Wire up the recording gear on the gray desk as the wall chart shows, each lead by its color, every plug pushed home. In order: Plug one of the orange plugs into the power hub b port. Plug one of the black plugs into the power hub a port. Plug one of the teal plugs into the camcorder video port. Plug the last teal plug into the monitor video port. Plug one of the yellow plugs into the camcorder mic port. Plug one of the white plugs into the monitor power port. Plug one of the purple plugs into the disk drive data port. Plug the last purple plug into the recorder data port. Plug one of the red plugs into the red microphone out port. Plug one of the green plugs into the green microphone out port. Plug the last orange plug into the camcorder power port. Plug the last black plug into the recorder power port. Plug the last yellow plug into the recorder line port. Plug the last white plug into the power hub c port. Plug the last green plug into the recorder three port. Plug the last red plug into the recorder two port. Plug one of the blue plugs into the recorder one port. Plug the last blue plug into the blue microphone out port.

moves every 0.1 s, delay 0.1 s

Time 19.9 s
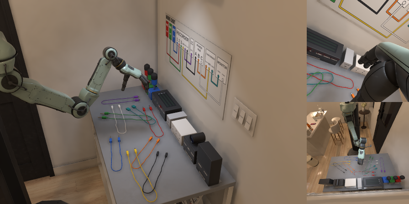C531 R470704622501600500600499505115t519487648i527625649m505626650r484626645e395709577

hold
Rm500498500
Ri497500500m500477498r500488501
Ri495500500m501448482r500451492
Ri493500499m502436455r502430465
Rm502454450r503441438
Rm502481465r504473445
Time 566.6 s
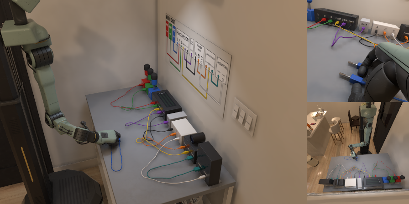C531 R433775585505588547596483522010t522536628i523577631m508552589r487548580e347749609

Ri501495500
Ri500495500
Rt500498500i500498499
Rt501504497i501493496m500500497r500500497
R500501500t501511494i502488493m500500496r500500496
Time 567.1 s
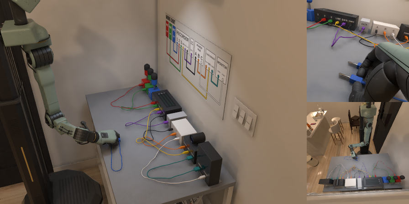C531 R433775585505588547596483522004t522539629i524571631m508552589r487548580e347749609

Rt502514493i503487493
Rt502516493i503486493m500500496r500500496
R500501500m500500496
Rt502516493i501485493m500500496r500500497
Rm500500496r500501497
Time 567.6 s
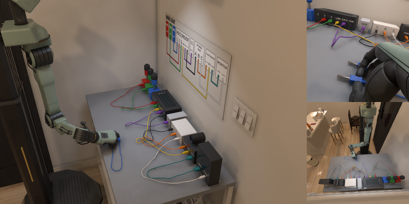C531 R433776585505588547596483522002t523540628i527569630m508553584r487548574e347749609

hold
Rt502516492i497486492m500500496r500501497
hold
Rm500501497r500501497
hold
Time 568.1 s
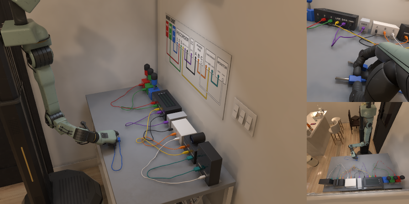C531 R433776585505588548596483522000t522541628i533568630m508553578r487550570e347749609

Rt504516491i494486491m500501499r500502498
hold
hold
R500501501i503486492
hold
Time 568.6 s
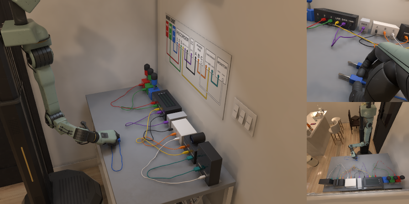C531 R433776585505588547596483522002t523540628i524569631m508554576r487552567e347749609

hold
R500497500
R500493500
R500486501
R500482503
R500482509500501500500
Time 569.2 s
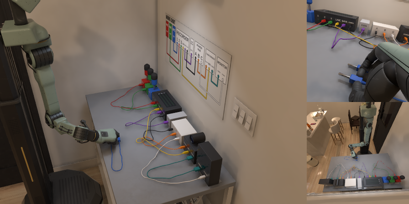C531 R433772585505588547596483522002t523540628i524569631m508554576r487552567e347749608

R500484515500502501500
R500488521501503502500
R500491525501503502500
R500492527501503502500
R500492527501504501500
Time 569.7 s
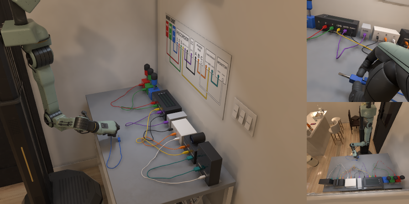C531 R433765593505588547597485518002t523540628i524569631m508554576r487552567e343749612

R500493527501504501500
R501494528501503502500
R502494528501503502500
R503495527500503502500
R505496526500503502500
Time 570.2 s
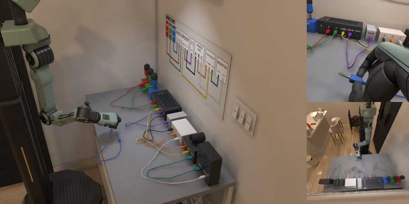C531 R434761610504588548599489511002t523540628i524569631m508554576r487552567e335748616

R506497526501504501500
R507497527501504501500
R507496527500503501500
R507496527500503502500
R507496527501504502500
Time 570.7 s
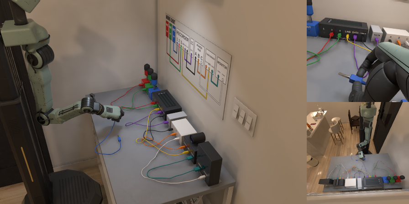C531 R437759625504588547600493505002t523540628i524569631m508554576r487552567e331748614

R508496527501504501500
R508496527500503501500
R507497527500503502500
R506498527500505502500
R506499527500508500500
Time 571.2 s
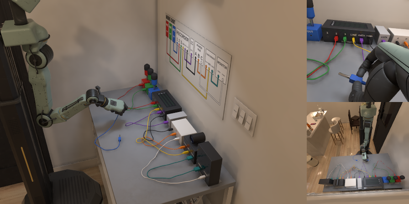C531 R441757639504588547600497499002t523540628i524569631m508554576r487552567e333748610

R505498528501509499500
R504499528501510500500
R504500528500511500500
R504500528500510500500
R504500528501510499500
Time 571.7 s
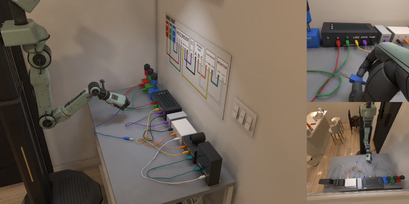C531 R445756654510588546598498482002t523540628i524569631m508554576r487552567e336749607

R504500525501509499500
R504499521500508500500
R503500515500506501500
R502500510500503500500
hold
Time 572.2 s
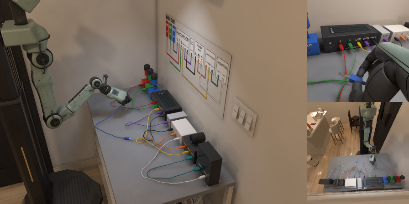C531 R448756668519588544593498464002t523540628i524569631m508554576r487552567e344749609

hold
hold
hold
R501500502500502500500
R503500503500504499500
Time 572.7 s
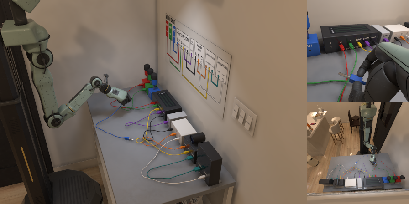C531 R448756669520588543593497463002t523540628i524569631m508554576r487552567e344749609

R505501505499506498500
R507501507498508498500
R509502509497510498500
R511503510497512497500
R511502511497513496500
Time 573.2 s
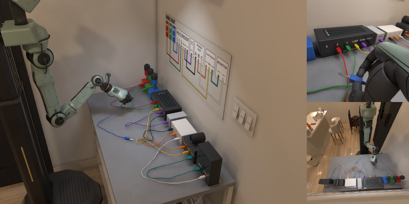C531 R452757672528588538587493451002t523540628i524569631m508554576r487552567e348749612

R511501512497513496500
R511501512497512497500
R511502511496512497500
R511503510496512497500
R511503511497512497500
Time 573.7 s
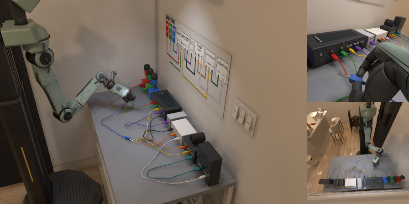C531 R459758678542588524572484432002t523540628i524569631m508554576r487552567e357748623

R512503511497512496500
R514504510497512497500
R516507508496512497500
R518508507495511497500
R519509507494511498500
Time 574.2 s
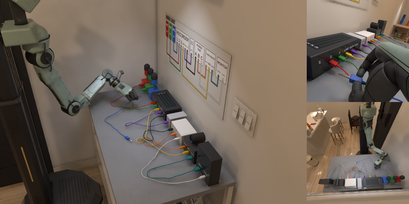C531 R467760683551586507553475419002t523540628i524569631m508554576r487552567e366744636

R519509508495512498500
R518510508496511498500
R517510507496508498500
R516509506497505499500
R514508505t501516492i503485492
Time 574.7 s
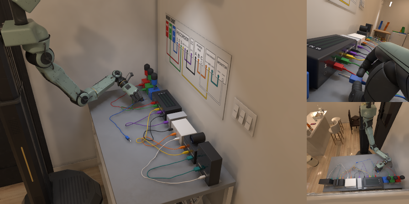C531 R477766686555583488534465413002t523540628i524569631m508554576r487552567e378735650

R509506503
R505504502501499500500
hold
hold
hold
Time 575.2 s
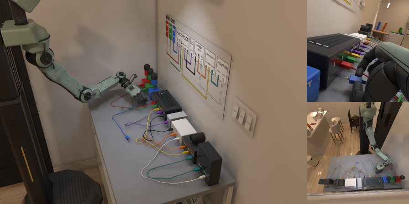C531 R482769688555583487533464412001t522541628i527569631m508554576r487552567e382732654

hold
R501500500500501500500
R501500500500503499500
R501500500500504499500
R502500501500504499500
R502499501500505499500t504515492
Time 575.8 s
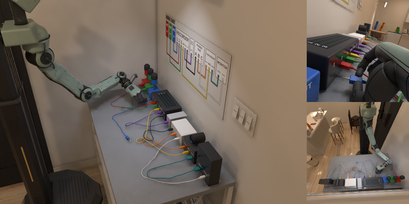C531 R482769687555582485530464412001t522541628i527569631m508554576r487552567e383730655

R502499500500505499500
R502499501500504499500
R502500501500504500500
R501500500500504500500
R501499500500503500500
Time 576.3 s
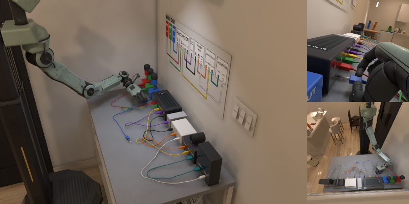C531 R483769688555581480521463409001t523541628i527569631m508554576r487552567e387726660

R500500500500502500500
hold
hold
hold
R501500500
R502501501
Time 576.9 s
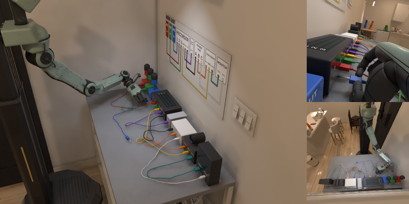C531 R484769688554581478518463409001t523541628i527569631m508554576r487552567e388724661

R502500502
R502500502
R502500501
R503500500
R503499501
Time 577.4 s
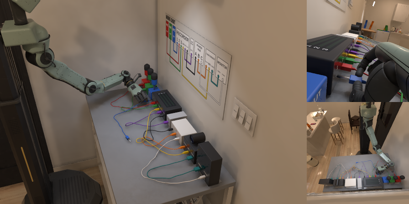C531 R485769688554581478518463409001t523541628i527569631m508554576r487552567e389723662

R503499501t504516492i500485491
R502500501
R502500501
R500500500t503516492i496484489
R499500501
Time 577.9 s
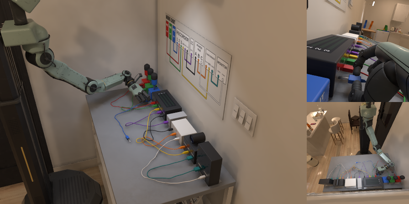C531 R486769688554581478517463408001t524541628i533568631m508554576r487552567e391722663

hold
Rt506516492i503486492
hold
R500500499
hold
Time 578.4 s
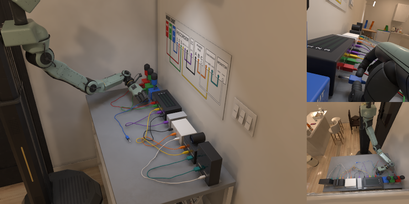C531 R486769689554581478518463409002t524540628i526569631m508554576r487552567e390722663

hold
R501499501t504516492i501486491
R502498501
R503499501
R503500501i496484489
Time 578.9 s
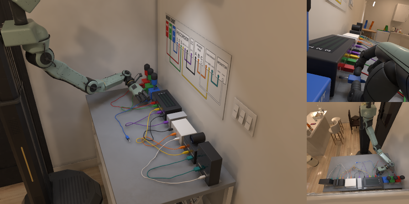C531 R487769689554581478517463409002t526540628i532568631m508554576r487552567e391721663

R502500502
R502500502
R503500501i499485491
R503499500
R504499501
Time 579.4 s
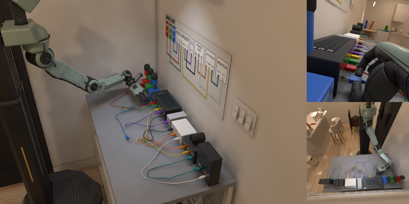C531 R487769689554581478518463409002t524541628i528568631m508554576r487552567e392720664

R504500501
R504500501
R503500501
R503500501
R504500501
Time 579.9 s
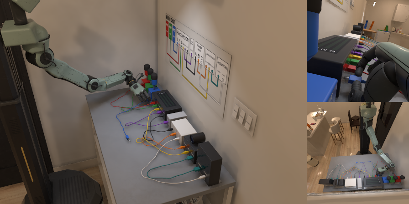C531 R489769690554581478518463409002t525541628i529568631m508554576r487552567e393719665

R504500501
R500500500
R500500500
hold
hold
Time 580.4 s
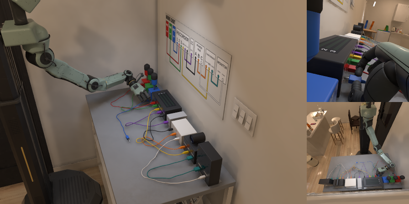C531 R489769690554581478518463409002t525541628i529568631m508554576r487552567e393718665

hold
Rt505517492
hold
R501499500
R502499500
R503500501
R504500501
R504499501
R505499501
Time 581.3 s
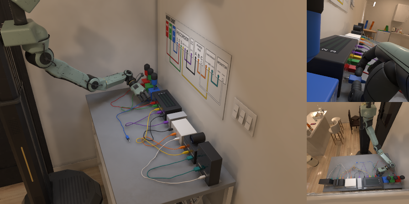C531 R489769690554581478518463409002t525541628i529569631m508554576r487552567e394718666

R505500501
R506500502
hold
R505500501
R505499501
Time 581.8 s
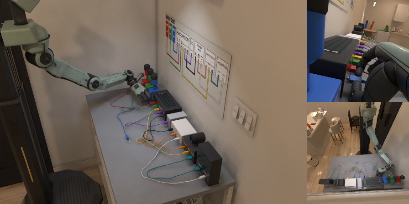C531 R490769690555581478518463409002t525541628i529569631m508554576r487552567e395717666

R505499501
R505500501
R505500501
R505499501
R505499501
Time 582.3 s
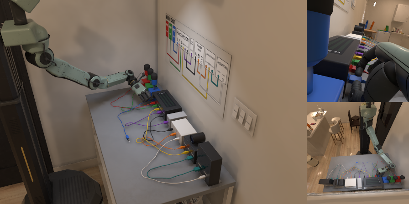C531 R491769691555581478518463409002t525541628i529569631m508554576r487552567e396715667

R505500501
R506500501
R506500502
R507499502
R508499502
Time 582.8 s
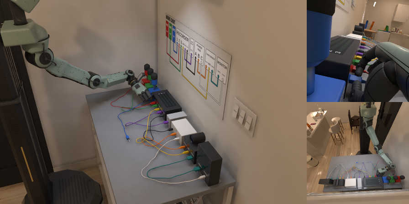C531 R492769691555581478517463409002t524541628i529569631m508554576r487552567e397714668

R501501500t500515493
R501500500
hold
hold
hold
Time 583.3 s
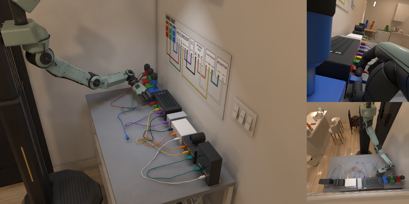C531 R492769691555581478517463409001t523541628i529569631m508554576r487552567e396715667

hold
R500500499
hold
R499500499500500500500
hold
R498500499
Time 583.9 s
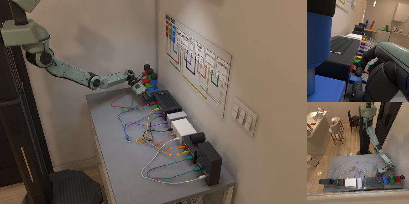C531 R492769691555581478517464409001t523541628i529568631m508554576r487552567e396715667

hold
R498500499
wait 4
R500499500
Rt502516492
hold
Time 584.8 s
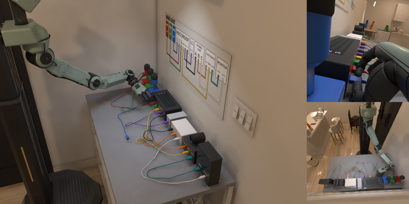C531 R492769691555581478517463409001t523541628i529568631m508554576r487552567e396715667

hold
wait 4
Rt502511495i498488493
R498500499t500503499i499497499
R497500499t500499500i501500500
Ri502501500
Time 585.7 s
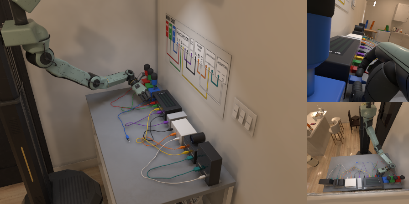C531 R492769691555581478518464409002t523540629i527569631m508554576r487552567e396715667

Rt500499499i501501499
hold
Rt500497499i500503499m500500501r500500501
Rt500495500i500507500m500499505r500498504
Ri498507500m500500507r500497507
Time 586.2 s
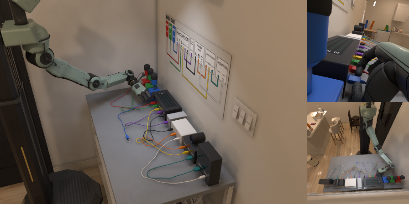C531 R491769691555581478517464409006t523538628i529571631m508554576r486552567e395716667

Rt500499501i497504500m500500507r500497508
Rt500502501i497500500m500500507r500499507
R500500501i497499500m500499506r500500505
Rm500499505r500500503
Rr500500502
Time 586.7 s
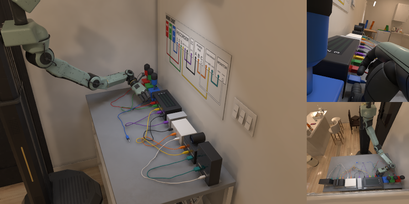C531 R491769691555581478517463409010t523536629i525577631m508553588r487549578e395716667

Ri499500500
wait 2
R496497501t500498500i500502500
R492494501
R485489499
R480485496
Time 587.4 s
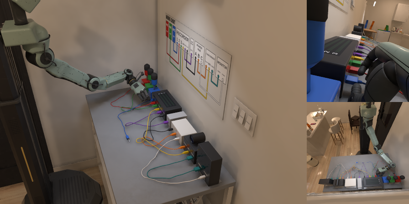C531 R490767691555581478518464409011t523535629i524578631m508552590r487549580e394717666

R482487489501500501500
R485491482503499502500
R486493475504499502500
R487494469504499503500
R488495466504500503500
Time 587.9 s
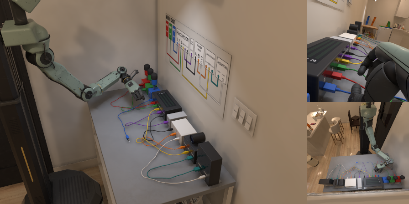C531 R479761683552584484521469407012t522534629i524579631m508552590r487549580e384730655

R488495465504500502500
R488497464505502502500
R489500464505505502500
R490501463504506501500
R491502463503507500500
